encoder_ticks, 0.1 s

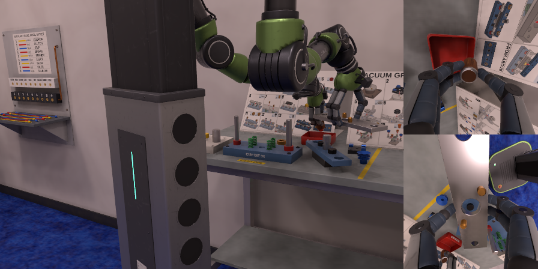R joints -15 -11 115 -21 -71 -146, 444 -161 162, -1 1 -100, -95 30 1, 51, tips 0 -34 145, 12 34 147, -12 34 147. L joints -23 18 59 -74 -39 -94, 686 90 97, 48 15 -87, 83 26 50, 22, tips 0 19 145, 12 -19 146, -12 -20 147. Torso joints 834. Base. Camera -558 -728 387, 61 76 -23, 77 -63 -5
1876,1922,3358,1807,1245,386,51,0,-34,145,12,34,147,-12,34,147,1791,2248,2724,1202,1608,980,22,0,19,145,12,-19,146,-12,-20,147,834,0,0,2048

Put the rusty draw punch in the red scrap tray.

1875,1922,3364,1807,1240,384,36,0,7,128,12,0,135,-12,-1,135,1792,2268,2643,1125,1621,1078,7,0,1,137,12,-2,140,-12,-2,140,835,0,0,2048
